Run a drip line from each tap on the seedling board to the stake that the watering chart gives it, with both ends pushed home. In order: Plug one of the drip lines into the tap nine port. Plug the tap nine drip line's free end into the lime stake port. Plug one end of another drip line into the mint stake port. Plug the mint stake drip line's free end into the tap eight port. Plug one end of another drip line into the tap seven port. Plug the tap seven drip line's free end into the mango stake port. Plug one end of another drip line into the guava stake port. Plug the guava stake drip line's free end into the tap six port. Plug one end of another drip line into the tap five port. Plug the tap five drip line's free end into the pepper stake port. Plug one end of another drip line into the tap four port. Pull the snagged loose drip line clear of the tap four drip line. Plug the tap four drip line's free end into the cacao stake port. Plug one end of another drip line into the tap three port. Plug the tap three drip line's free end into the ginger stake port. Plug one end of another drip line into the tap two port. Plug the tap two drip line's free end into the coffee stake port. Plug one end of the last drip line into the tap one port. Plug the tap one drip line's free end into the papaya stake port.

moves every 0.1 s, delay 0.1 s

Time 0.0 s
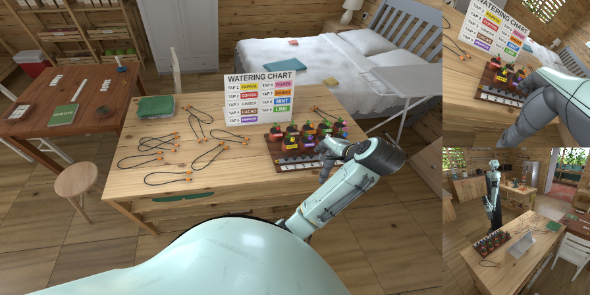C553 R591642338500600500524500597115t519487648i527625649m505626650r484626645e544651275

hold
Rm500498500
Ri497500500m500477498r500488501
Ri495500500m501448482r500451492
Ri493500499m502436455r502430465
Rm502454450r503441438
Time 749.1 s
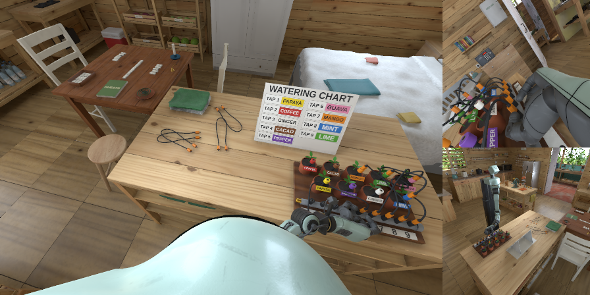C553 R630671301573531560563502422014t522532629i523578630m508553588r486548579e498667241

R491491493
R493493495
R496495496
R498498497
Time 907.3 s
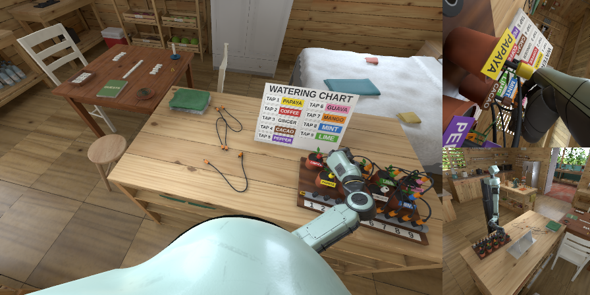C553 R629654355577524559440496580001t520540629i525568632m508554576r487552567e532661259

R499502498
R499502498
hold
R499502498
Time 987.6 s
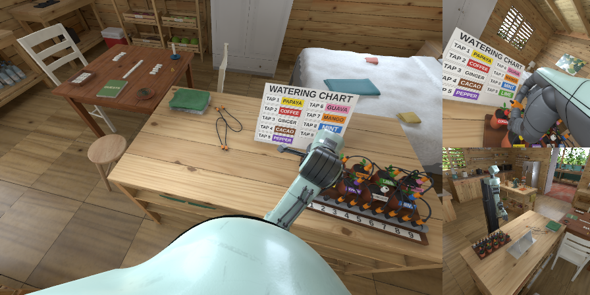C553 R582628343521593531560462571001t522541629i525568631m508554576r486552567e524661269

R516486499497490488500
R517486499497489488500
R518485498496490487500
R518485498496491487500
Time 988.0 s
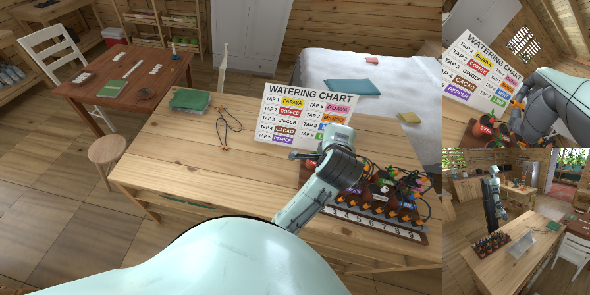C553 R589621343533589531539457581001t522541629i525568631m508554576r486552567e531659270

R518485498497490487500
R518486497497490487500
R518486497496491487500
R517486498496491487500
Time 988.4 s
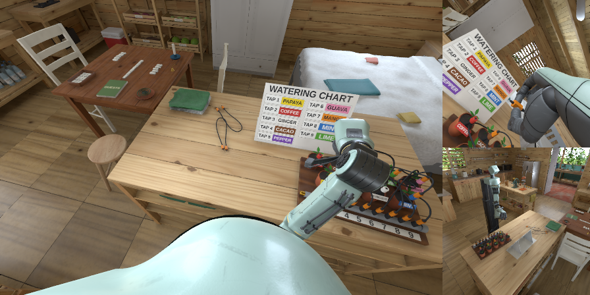C553 R598614342546583532518456588001t522541629i525568631m508554576r486552567e538656271

R517486498496491487500
R518487498497491487500
R518488497497491487500
R520490496496491486500
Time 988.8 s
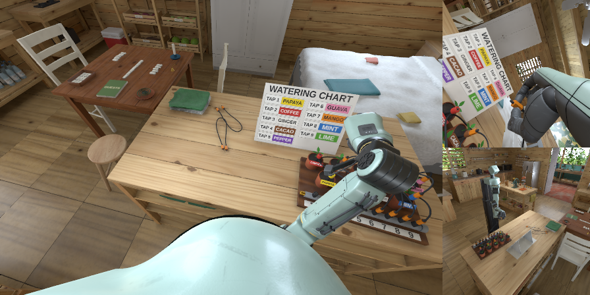C553 R606608341557574534496460592001t522541629i525568631m508554576r486552567e545652271

R522492495496490486500
R523494494496490487500
R525496492496491487500
R528500491496491487500
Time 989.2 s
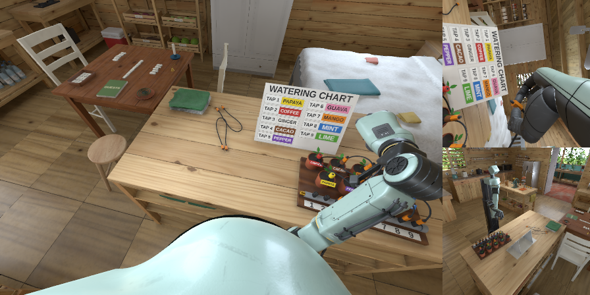C553 R616604339566564539475469592001t522541629i525568631m508554576r486552567e552649269

R530502491496490488500
R531505490496489488500
R532506489497490487500
R533508488499490487500
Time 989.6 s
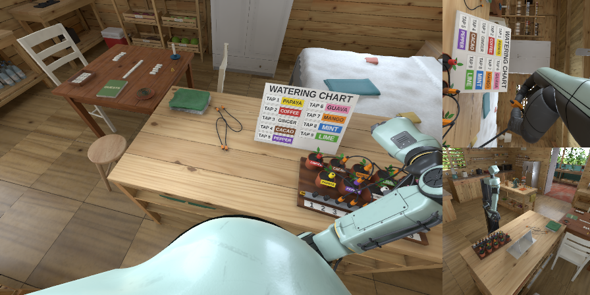C553 R629604336571553546456482588001t522541629i525568631m508554576r486552567e558646264

R534510487499489488500
R533515487500489488500t502510496i501491495
R531519489502489489500t502509496i501492496
R528524490504490490500t502508497i501493497
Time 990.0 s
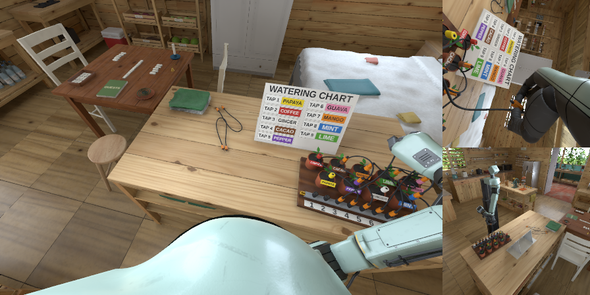C553 R643608331571540558439493579001t522541629i525568631m508554576r486552567e564643258

R525526490504491491500t502505498i501495498
R520525491504493493500i500495498
R515522493504495495500
R511518495503497497500
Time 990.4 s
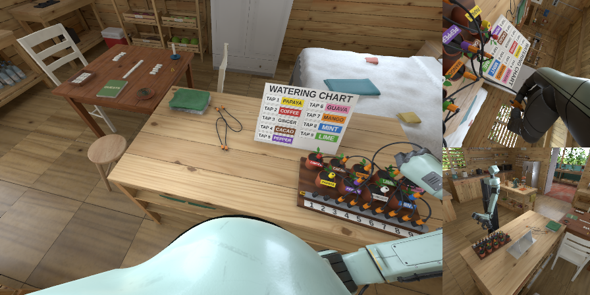C553 R654619327566527570428497569001t522540629i525568631m508554576r486552567e566642253

R508512497502498498500
R504506499501499499500
hold
hold
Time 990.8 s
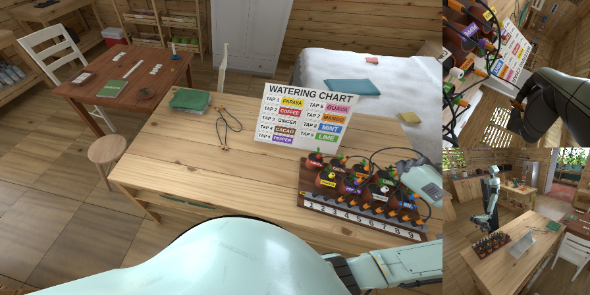C553 R658624325564522573425497566002t522540629i524568631m508554576r486552567e567641252

hold
hold
hold
hold
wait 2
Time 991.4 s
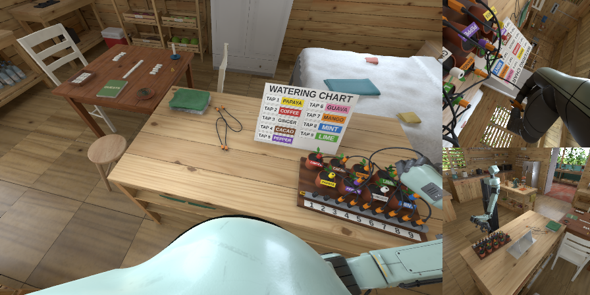C553 R658624325564522573425497567002t523540629i524568631m508554576r486552567e567642252

hold
hold
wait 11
Rt500506498i501495497
hold
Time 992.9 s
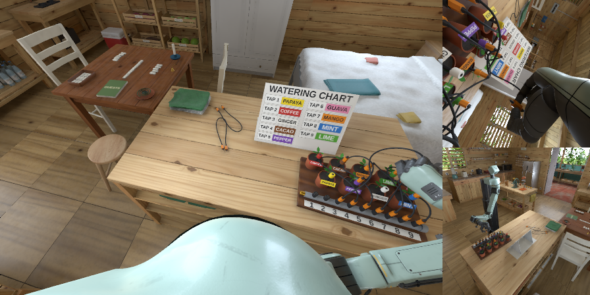C553 R658624325564522573425497567002t523540629i524568631m508554576r486552567e567642252

hold
hold
hold
hold
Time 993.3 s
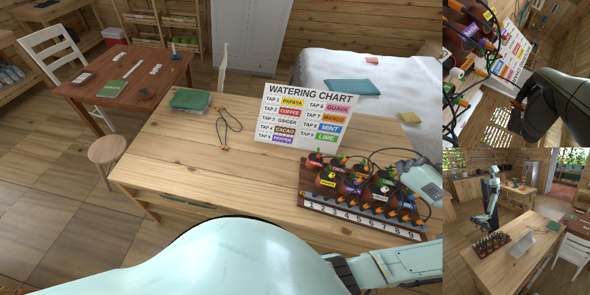C553 R658624325564522573425497567002t522540629i524568631m508554576r486552567e567642252

hold
hold
hold
hold
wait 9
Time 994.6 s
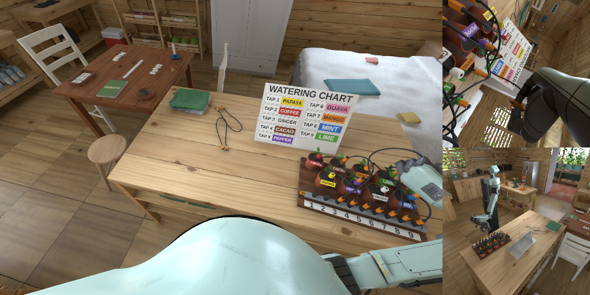C553 R658624325564522573425497567002t521540629i525568631m508554576r486552567e567642252

hold
hold
hold
hold
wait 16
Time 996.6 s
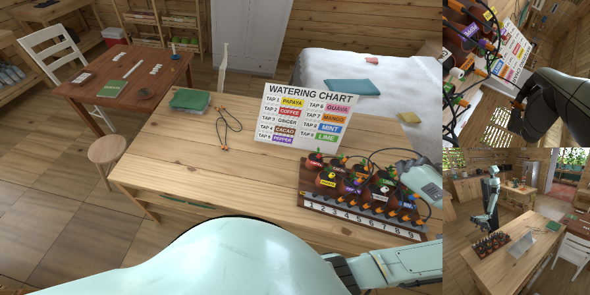C553 R658624325564522573425497567002t521540629i525568631m508554576r486552567e567642252

hold
hold
hold
hold
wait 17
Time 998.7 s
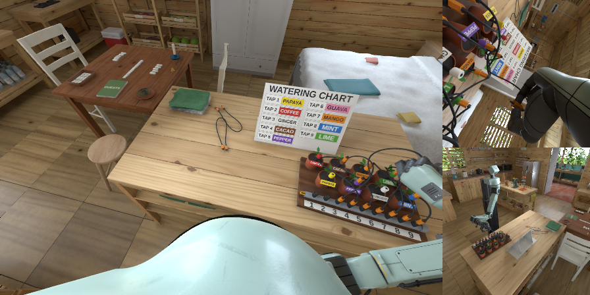C553 R658624325564522573425497567002t521540629i525568631m508554576r486552567e567642252

hold
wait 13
Rt502506497i501496499
hold
hold
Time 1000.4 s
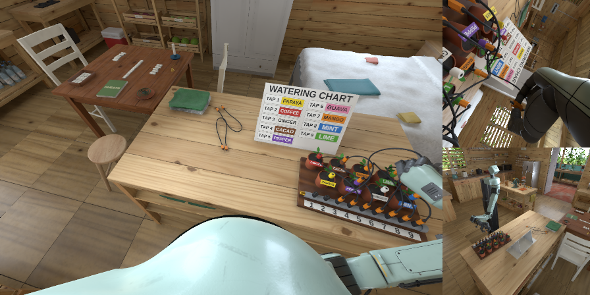C553 R658624325564522573425497567002t522540629i525568631m508554576r486552567e567642252

hold
hold
hold
hold
hold
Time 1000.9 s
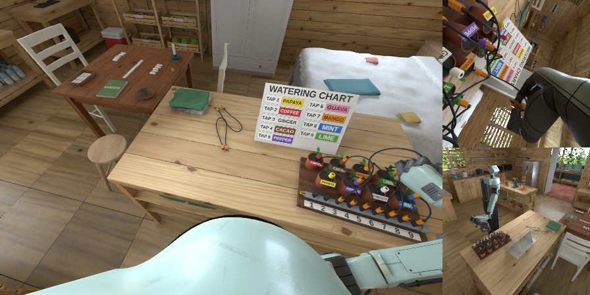C553 R658624325564522573425497567001t522540629i525568632m508554576r486552567e567642252

hold
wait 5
Rt500505498i500495497
hold
hold
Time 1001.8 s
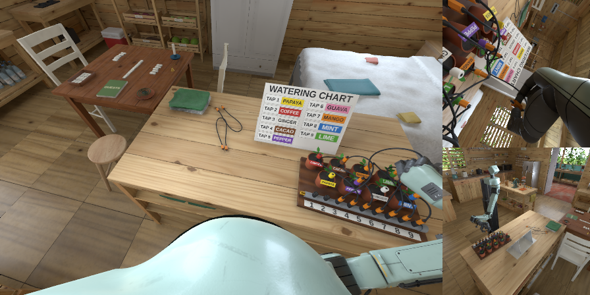C553 R658624325564522573425497567001t522540628i524568631m508554576r486552567e567642252

hold
hold
hold
hold
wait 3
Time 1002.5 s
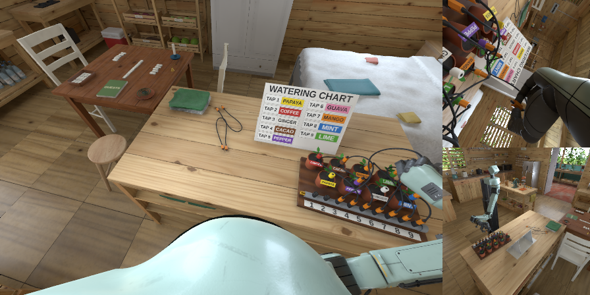C553 R658624325564522573425497567001t521540628i524568631m508554576r486552567e567642252

hold
hold
hold
hold
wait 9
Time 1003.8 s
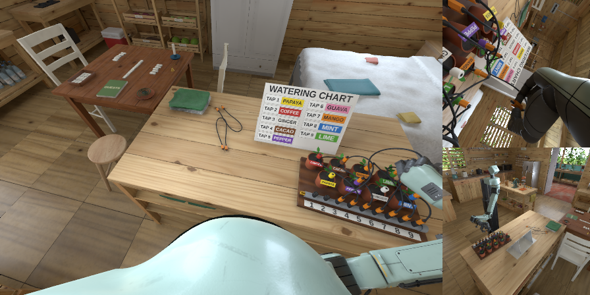C553 R658624325564522573425497567001t521540628i524568631m508554576r486552567e567642252

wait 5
Ri501494497
hold
hold
hold
hold
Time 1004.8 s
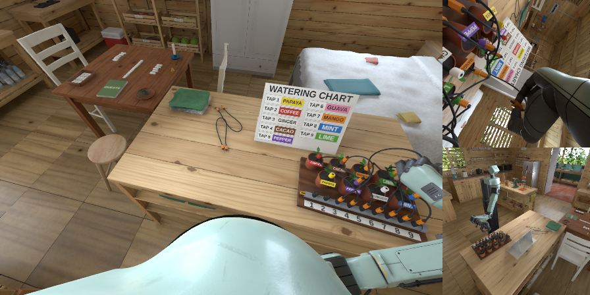C553 R658624325564522573425497567001t521540628i524568631m508554576r486552567e567642252

R500502500
R500505500501500499500
R500508500
R499511500
R499513500501499499500
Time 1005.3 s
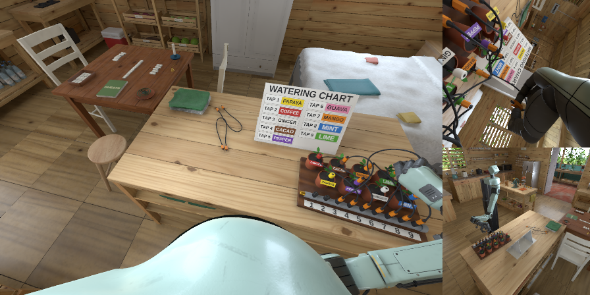C553 R658626325565521573425497567001t521540628i524568631m508554576r486552567e566642252

R499515501
R499516501501500499500
R499516501
R499516501500500499500
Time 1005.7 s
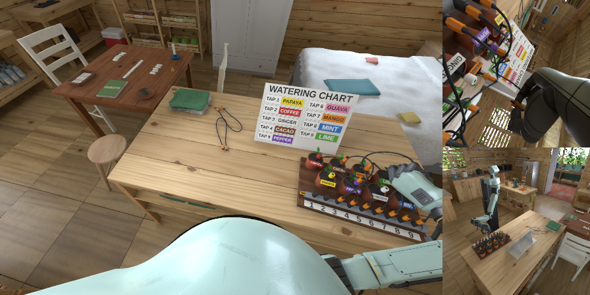C553 R657633326564519574425497566001t521540628i524568631m508554576r486552567e564644252

R499516501501500499500
R499516501
R499515500
R499516500
